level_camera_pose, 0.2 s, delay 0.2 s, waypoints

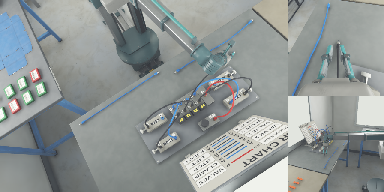R 276 1020 560, 52 63 57, 74 0 -68, 21. Base. Camera 1066, -18 93 32, 98 19 0
R569755390552563557574500432021 B500500500

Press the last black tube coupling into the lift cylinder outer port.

R575762394555566551568500426021 B499500500
